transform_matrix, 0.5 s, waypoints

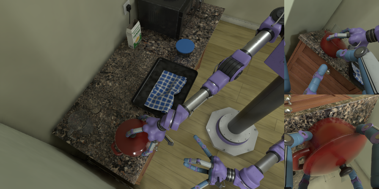R 937 -197 1013, 54 -25 -81, 73 -34 59, 144, tips 0 -78 180, 97 -4 179, 0 85 179, -105 -3 179. L 814 49 1044, 66 -74 -13, 0 -17 98, 42, tips 0 31 179, 146 0 157, 0 -30 179, -146 0 158. Camera 1019 75 2029, -19 -43 -88, -86 51 -6
right matrix: 0.424 0.730 0.536 0.937 0.906 -0.339 -0.255 -0.197 -0.005 0.593 -0.805 1.013; gripper: 0.144; thumb: 0.000 -0.078 0.180; index: 0.097 -0.004 0.179; middle: 0.000 0.085 0.179; ring: -0.105 -0.003 0.179
left matrix: 0.753 -0.003 0.658 0.814 0.648 -0.173 -0.742 0.049 0.116 0.985 -0.129 1.044; gripper: 0.042; thumb: 0.000 0.031 0.179; index: 0.146 0.000 0.157; middle: 0.000 -0.030 0.179; ring: -0.146 0.000 0.158

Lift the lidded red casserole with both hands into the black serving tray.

right matrix: 0.408 0.732 0.545 0.934 0.913 -0.330 -0.241 -0.197 0.003 0.596 -0.803 1.011; gripper: 0.129; thumb: 0.000 -0.072 0.180; index: 0.069 0.002 0.182; middle: 0.000 0.061 0.179; ring: -0.077 0.001 0.185
left ring: -0.146 0.000 0.157
